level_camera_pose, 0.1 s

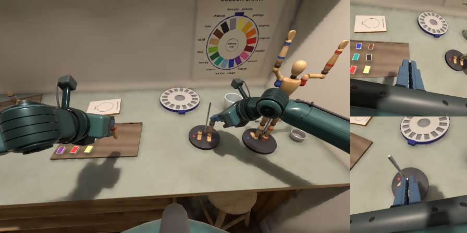R 147 384 428, -47 71 52, 74 0 67, 4. L -187 301 321, 13 64 76, 99 0 -17, 4. Base. Head 0 41. Camera 503, 0 66 75, 100 0 0
R537596357453571552574500567004 L453575330513564576599500483004 B500500500 E500500

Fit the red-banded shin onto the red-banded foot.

R537597357452571552574500567000 L453575330513564576599500483000
